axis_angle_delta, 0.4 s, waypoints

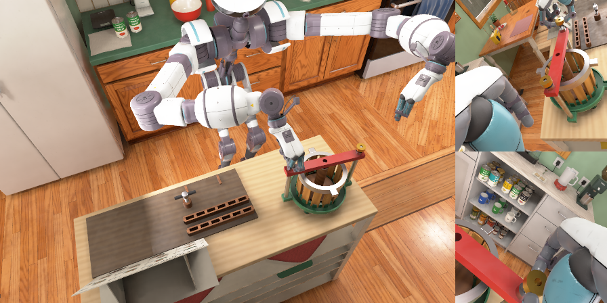R 785 -82 271, 1 0 -100, 100 4 1, 14, tips 25 34 133, 26 80 134, 8 56 78. L 792 366 357, 0 0 -100, -46 89 0, 23, tips 22 -28 153, 22 -88 155, 9 -54 92. Base. Camera 1396 -500 1252, -60 18 -78, 36 93 -6

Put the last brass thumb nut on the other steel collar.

right position: 0.2 0.0 -0.5; rotation: -0.56 0.83 0.00 1.5; gripper: 0.0; thumb: 0.1 0.6 -0.1; index: 0.1 -0.6 -0.1; middle: 0.0 0.0 0.0
left position: 0.1 0.0 -0.1; gripper: 2.2; thumb: 0.0 0.1 0.0; index: 0.0 0.0 0.0; middle: 0.0 0.0 0.0
base: 0.0 0.0 0.0
